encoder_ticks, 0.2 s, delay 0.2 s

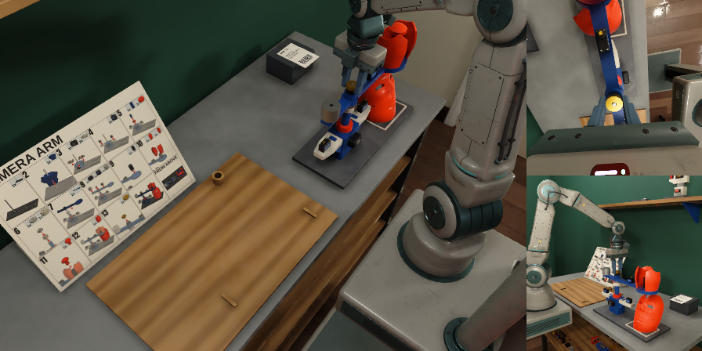R joints 34 6 7 117 0 57 68, 413 -179 244, 1 0 -100, -100 9 -1, 28. Torso joints 501. Base. Camera 50 613 946, 39 -49 -78, -78 -63 0
2437,2119,2133,3374,2044,2694,2825,28,501,0,0,2048

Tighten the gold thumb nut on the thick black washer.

2437,2118,2132,3376,2044,2694,2825,44,501,0,0,2048
